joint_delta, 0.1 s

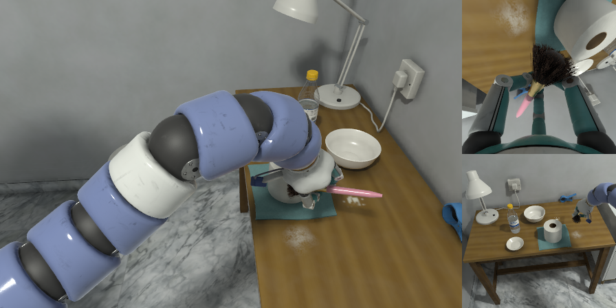R joints 8 18 -29 16 -29 -32 -38, 875 207 859, 41 31 -86, 38 80 47, 0, tips 0 -9 144, 6 3 143, -7 3 142. Torso joints 429. Camera 691 -216 1320, 2 76 -64, 100 -5 -3

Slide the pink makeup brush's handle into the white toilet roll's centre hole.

R454487505519479515671501t500505498i494497496m506497497
